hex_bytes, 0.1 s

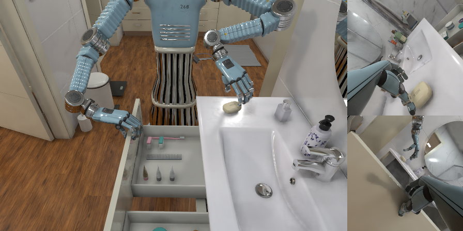R -174 644 645, 20 96 -21, 98 -20 -1, 21, tips 16 70 127, 25 107 127, 6 108 127, -11 110 123, -28 113 106. L 252 528 759, 24 97 11, -42 0 91, 81, tips 16 -40 127, 25 -138 127, 6 -138 127, -11 -139 122, -28 -142 107. Camera 1404, 0 64 77, 100 -1 0

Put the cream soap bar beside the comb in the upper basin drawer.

8007FF800800800800F39800800800800800800800800800800800800800800800824803891800800800400800800800800800800800800800800800800800800800
